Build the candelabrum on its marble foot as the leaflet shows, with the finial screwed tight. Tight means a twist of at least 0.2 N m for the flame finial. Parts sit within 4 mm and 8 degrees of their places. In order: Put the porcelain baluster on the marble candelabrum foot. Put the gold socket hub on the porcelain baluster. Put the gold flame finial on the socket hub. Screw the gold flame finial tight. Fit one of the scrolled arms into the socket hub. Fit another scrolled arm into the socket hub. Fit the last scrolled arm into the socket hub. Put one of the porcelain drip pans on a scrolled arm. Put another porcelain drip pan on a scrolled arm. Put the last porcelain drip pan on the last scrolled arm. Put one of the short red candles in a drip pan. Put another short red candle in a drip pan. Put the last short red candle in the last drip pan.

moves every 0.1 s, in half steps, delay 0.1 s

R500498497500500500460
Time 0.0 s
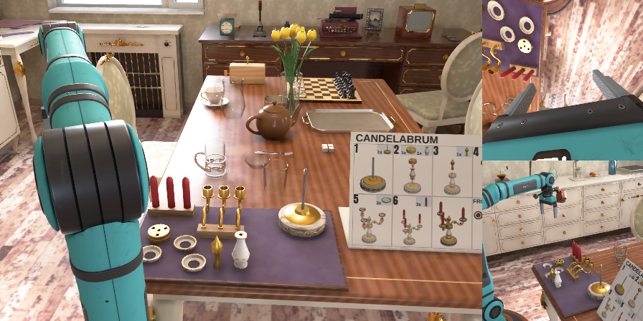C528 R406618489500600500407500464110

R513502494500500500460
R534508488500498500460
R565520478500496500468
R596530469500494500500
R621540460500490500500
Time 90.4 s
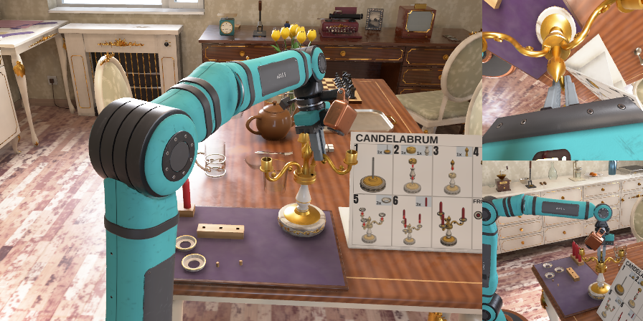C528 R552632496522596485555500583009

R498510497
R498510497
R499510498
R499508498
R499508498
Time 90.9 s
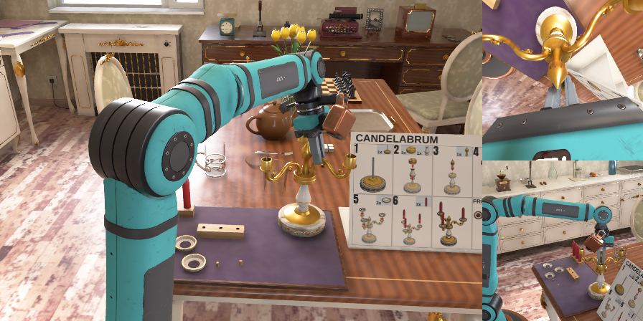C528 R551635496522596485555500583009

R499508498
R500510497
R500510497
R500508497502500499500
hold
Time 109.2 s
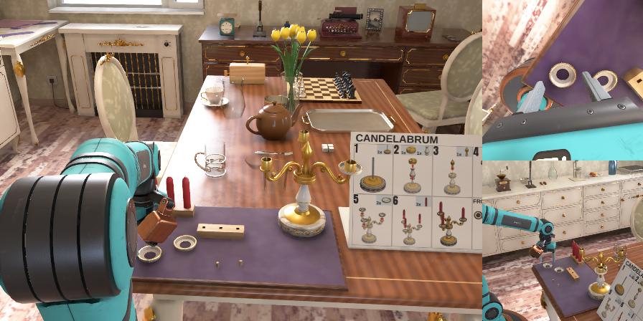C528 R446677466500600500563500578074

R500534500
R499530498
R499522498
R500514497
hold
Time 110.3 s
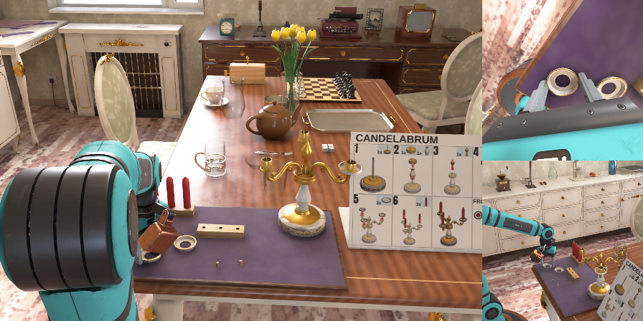C528 R446684466500600500563500578056

R502496499500500500490
R502486499500500500490
R502474499
R503454498502498499500
R509436499502494499500
R525412504500488500500
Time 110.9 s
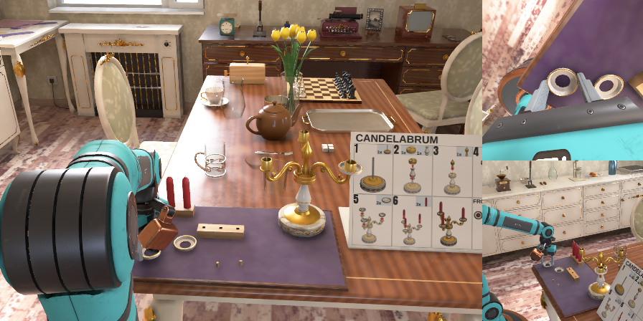C528 R446681466500600500563500578055

R541392510500482500500
R562382518500478500500
R577378522500474500500
R592384526499470498500
R601388529499468498500
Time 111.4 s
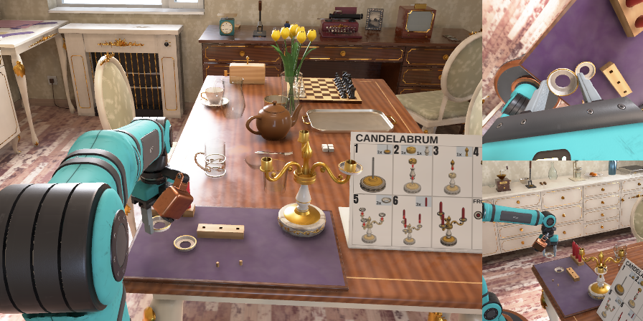C528 R454660469499600500553500585055

R608396531500466497500
R614402532502464499500
R620408535502462499500
R624414537500464497500
R628420539500464497500
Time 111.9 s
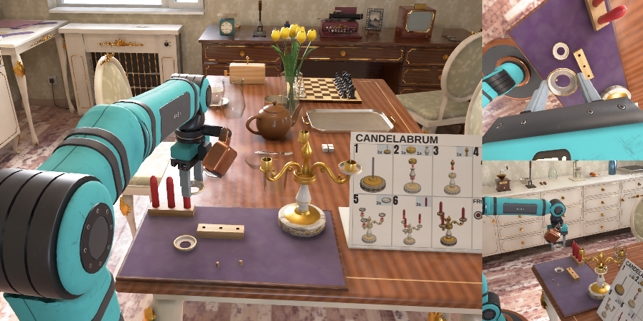C528 R476639475499600500531500595055

R630426538499466498500
R634434540499468498500
R634444540499472498500
R624464537500476497500
R608484531502482499500
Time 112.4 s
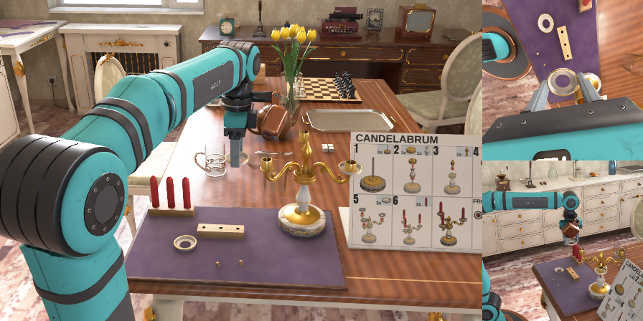C528 R502625483499600500507500600055

R577504522502488499500
R548516512
R523516505500496497500
hold
hold
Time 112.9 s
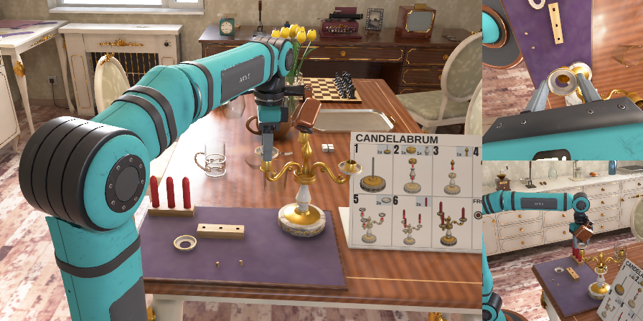C528 R517625488500600500499500600055

R499500498500500500500
hold
R499498498
R499498498
R498500497
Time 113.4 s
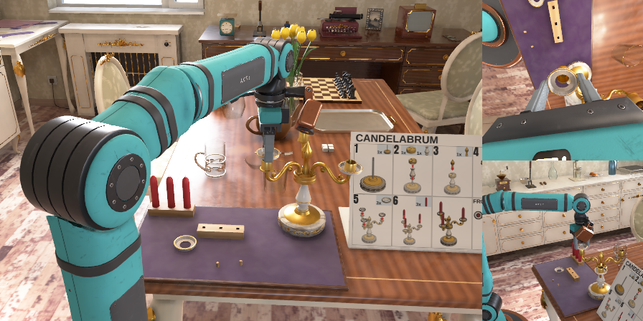C528 R518625488500600500498500600055

R498504497
R496506498
R496506498
R498508497
R498510497
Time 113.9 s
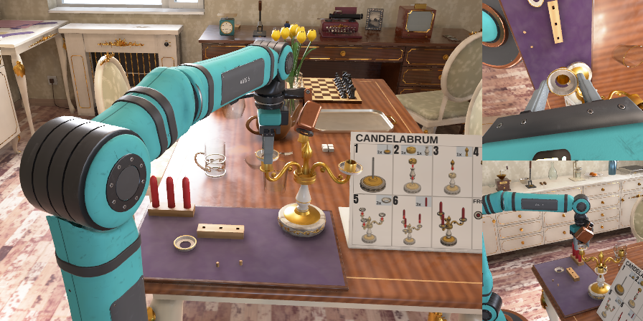C528 R517627488500600500498500600055

R499512498
R499512498
R499512498
R500512497
R500512497
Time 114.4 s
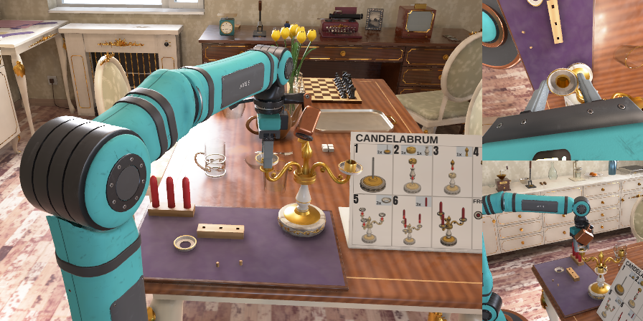C528 R517630488500600500498500600055

R500512497
R499512498
R499512498
R499512498
R498508497
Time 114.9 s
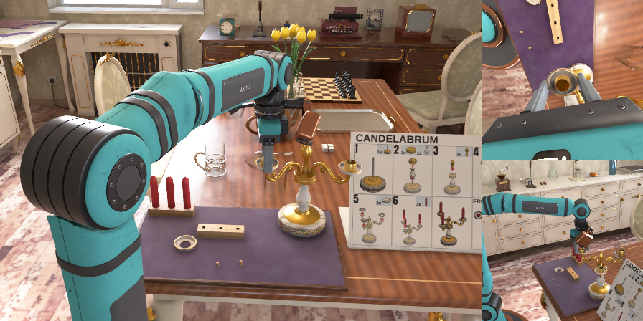C528 R518633488500600500498500600055

R498504497
hold
hold
R499500498500500500517
hold
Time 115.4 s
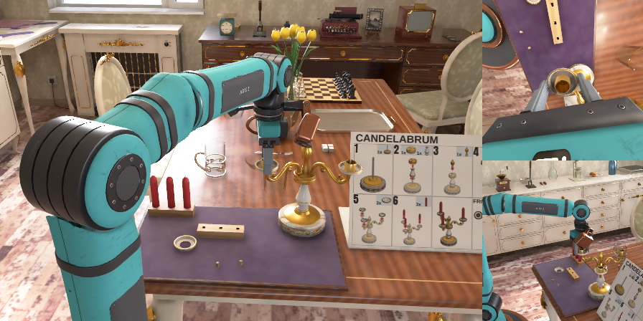C528 R517634488500600500498500600055

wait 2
R499496496
R499492496
R500488497
R499478498
R496472498500500500505
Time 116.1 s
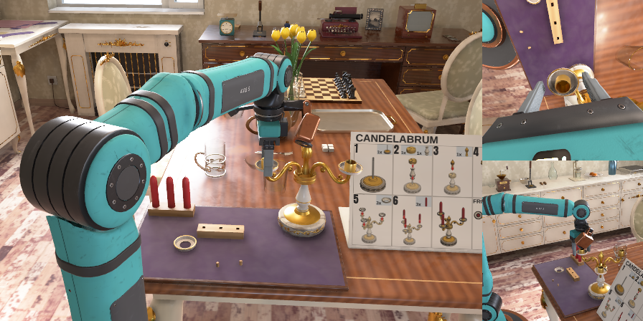C528 R518633488500600500498500600072

R481466494
R459468487500500500496
R421480478
R390498470
R368524466
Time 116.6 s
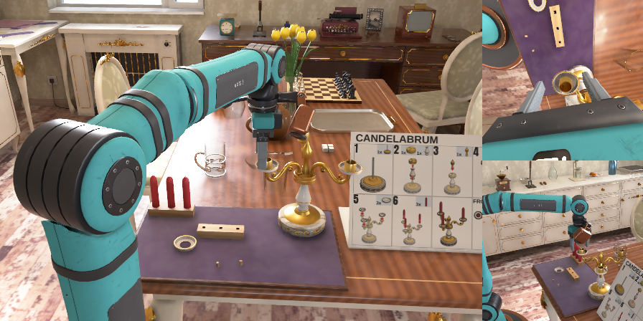C528 R512628487500600500498500600073

R361546466
R365568468
R372582471
R384598472
R397612475
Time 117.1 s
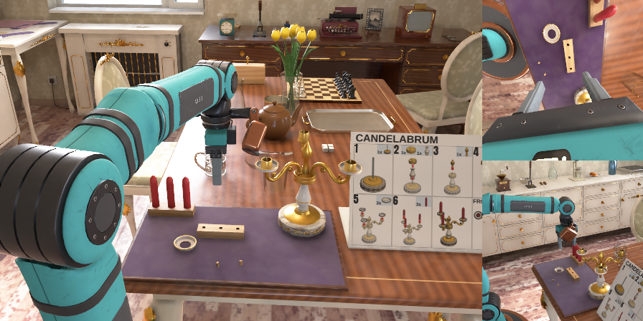C528 R485638481501600500498500600073

R415626477
R430634481
R451630486
R467618489
R483592493
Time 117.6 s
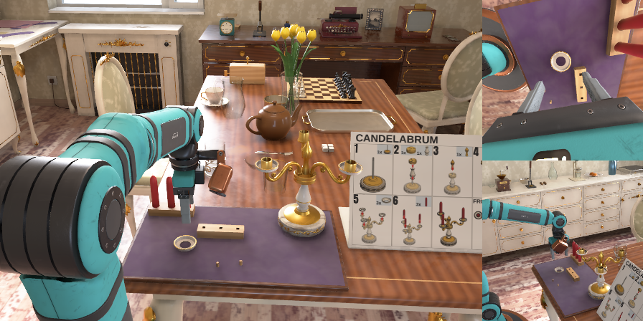C528 R468663477501600500498500600073

R492564496
R496536498
hold
hold
hold
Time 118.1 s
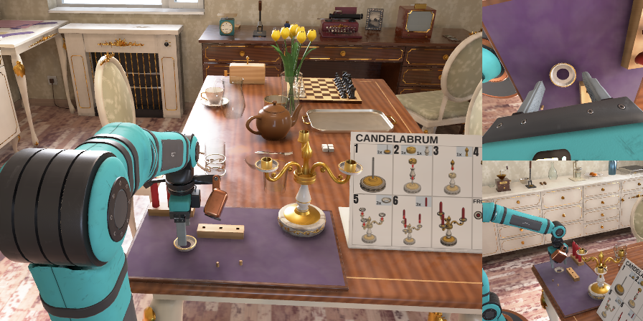C528 R466676477500600500498500600073

hold
R500504497
R500512497
R502524499
R502530499
R502532499
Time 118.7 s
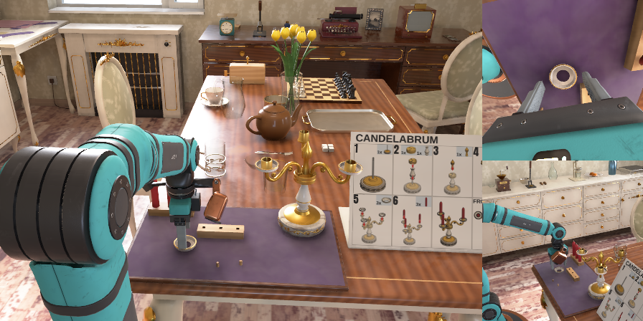C528 R466679477500600500498500600073

R502528499
R500520497
R499512498
hold
hold
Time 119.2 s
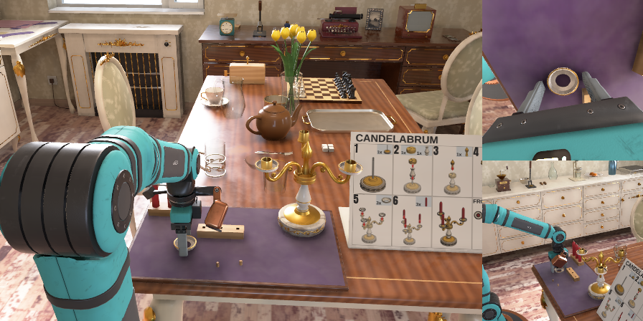C528 R466684477500600500498500600073

hold
R500498497500500500460
R500498497500500500460
R500498497500500500460
R500498500500500500490
R500496500500500500490
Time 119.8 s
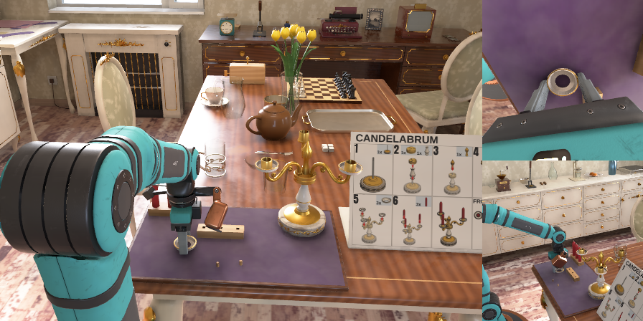C528 R466684477500600500498500600057

R500488500500500500490
R499478498
R500456497
R500434497
R504404499
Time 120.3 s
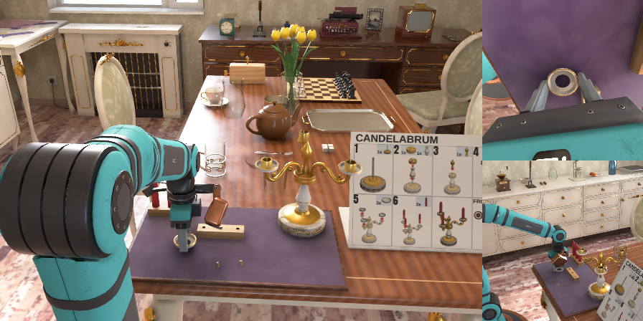C528 R466681477500600500498500600056

R511380505500502500500
R521366512500504500500
R532360521500506500500
R550362533500506500500
R566370544500506500500
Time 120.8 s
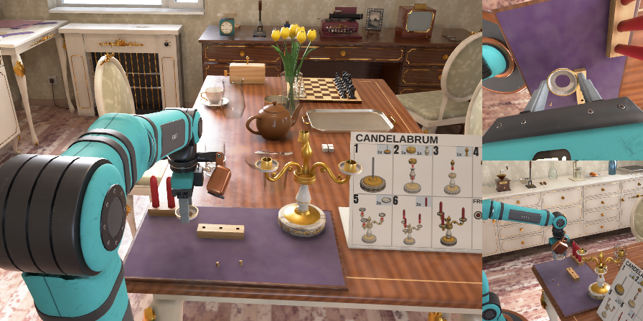C528 R469659478500600500500500600056

R581382555500506500500
R594394563500506500500
R604406571500508500500
R611418573500508500500
R618432576500508500500
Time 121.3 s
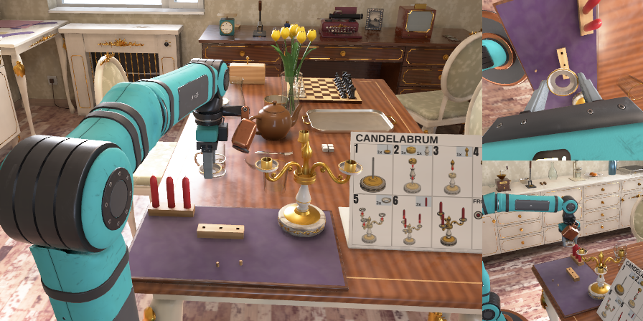C528 R485635490499600500504500600056

R623444580500508497500
R625454583500508497500
R626462585500508497500
R626472585500508500500
R628480583500508500500
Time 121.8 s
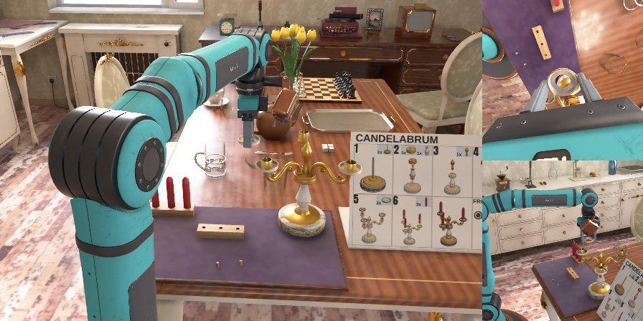C528 R509623506500600500510500600056

R628488583
R626496585502506499500
R616506577
R601516566502504499500
R572522547
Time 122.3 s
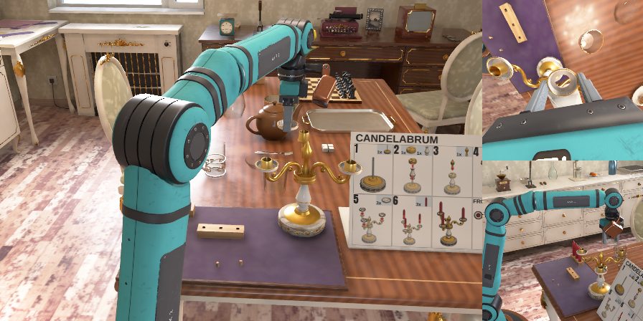C528 R535621524499600500514500599056

R547522528
R521516512
R508508504
hold
hold
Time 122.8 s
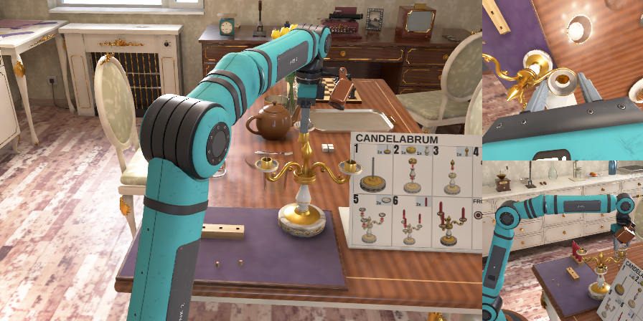C528 R545625530500600500515500599056

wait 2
R498498497
R498500497
R498502497
R500504497
R500506497
R500510497
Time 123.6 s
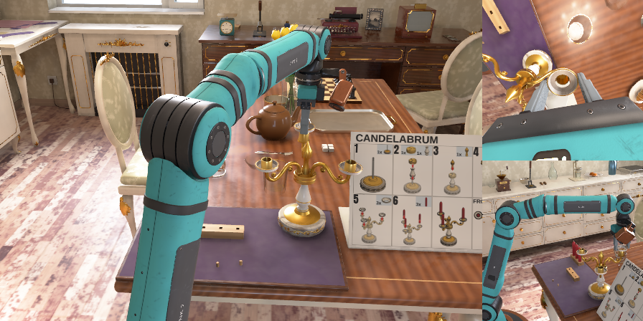C528 R545626530500600500515500599056

R498510497
R498510497
R499510498
R499510498
R499512498
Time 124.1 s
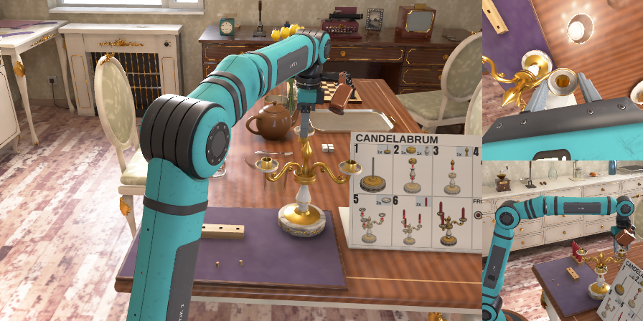C528 R545629530500600500515500599056

R498512497
R499512496
R499512496
R499512496
R498510497
